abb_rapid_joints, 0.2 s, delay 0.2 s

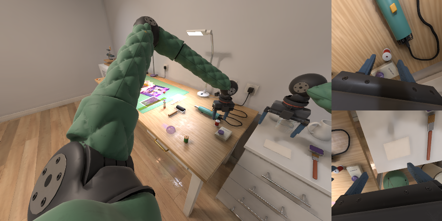R joints 88 25 -78 98 89 -101 72, 771 15 157, 0 0 -100, 0 -100 0, 110. L joints -53 142 37 106 113 -58 92, 767 270 70, 0 0 -100, 70 -71 0, 60. Torso joints 494. Camera 122 68 522, 55 62 -56, 75 -66 -1
T_ROB_R: MoveAbsJ [87.6,25.4,-78.4,97.9,88.8,-100.7,72.1], vmax, fine, tool0;
T_ROB_R: g_MoveTo 110.0;
T_ROB_L: MoveAbsJ [-52.6,141.6,36.8,105.9,113.4,-57.9,91.9], vmax, fine, tool0;
T_ROB_L: g_MoveTo 60.4;
Set_torso [493.8];

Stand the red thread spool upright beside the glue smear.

T_ROB_R: MoveAbsJ [87.5,25.5,-78.4,97.9,88.7,-100.6,72.1], vmax, fine, tool0;
T_ROB_L: MoveAbsJ [-55.9,142.1,36.2,105.5,111.0,-55.1,93.1], vmax, fine, tool0;
Set_torso [495.1];
